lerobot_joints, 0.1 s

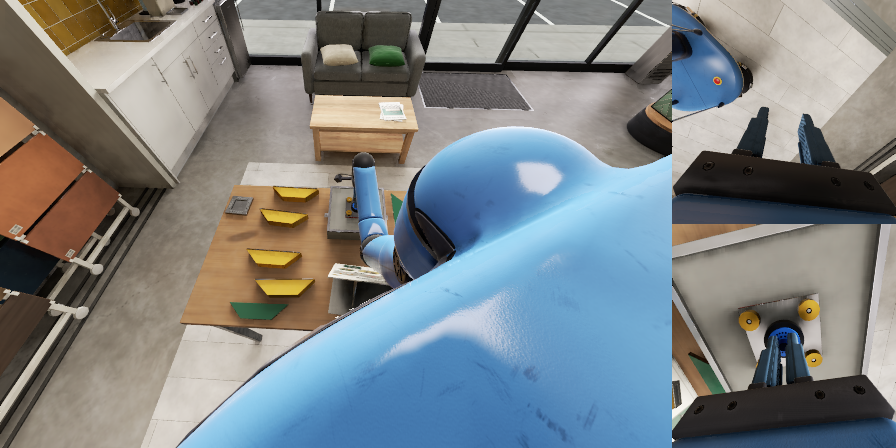R joints 37 22 82 0 -103 97, 470 -509 97, 1 0 -100, 72 -69 1, 12. L joints 88 -6 106 0 -99 -110, 90 532 34, 0 0 -100, 38 93 0, 40. Torso joints 758. Base. Camera 83 -46 854, 41 -36 -84, -66 -75 0
{"right_j1.pos": 37.1, "right_j2.pos": 21.7, "right_j3.pos": 81.7, "right_j4.pos": 0.3, "right_j5.pos": -103.1, "right_j6.pos": 97.0, "right_grip.pos": 12, "left_j1.pos": 88.1, "left_j2.pos": -6.4, "left_j3.pos": 105.8, "left_j4.pos": 0.0, "left_j5.pos": -99.4, "left_j6.pos": -110.3, "left_grip.pos": 43, "t1.pos": 757.7, "forward.pos": 0.0, "left.pos": 0.0, "turn_left.pos": 0.0}

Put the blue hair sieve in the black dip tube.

{"right_j1.pos": 37.1, "right_j2.pos": 21.7, "right_j3.pos": 81.3, "right_j4.pos": 0.3, "right_j5.pos": -102.6, "right_j6.pos": 97.0, "right_grip.pos": 0, "left_j1.pos": 88.1, "left_j2.pos": -6.4, "left_j3.pos": 105.9, "left_j4.pos": 0.0, "left_j5.pos": -99.4, "left_j6.pos": -110.3, "left_grip.pos": 43, "t1.pos": 757.7, "forward.pos": 0.0, "left.pos": 0.0, "turn_left.pos": 0.0}
